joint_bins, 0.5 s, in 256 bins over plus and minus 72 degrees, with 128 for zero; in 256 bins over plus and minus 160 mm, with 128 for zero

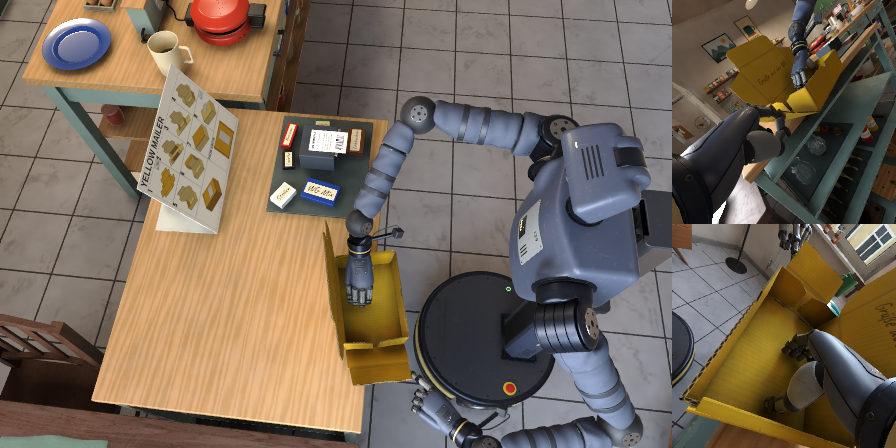R joints 91 11 -122 81 136 -31 -60, 487 70 876, 1 1 -100, -15 99 1, 76, tips 16 0 124, 21 91 125, 3 92 125, -13 92 122, -28 93 108. L joints -44 25 39 122 104 -56 -71, 317 345 898, 43 -31 -85, -68 51 -53, 0, tips 33 -78 95, 29 -109 122, 5 -40 64, -10 -37 59, -22 -37 55. Torso joints 731. Base. Camera 472 551 2304, 8 -42 -90, -99 -13 -3

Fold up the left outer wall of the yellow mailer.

128 128 128 128 128 128 128 194 128 128 128 128 128 128 128 128 128 128 128 128 128 128 128 149 162 110 127 130 119 145 0 128 128 128 128 128 128 128 128 128 128 128 128 128 128 128 127 128 128 128
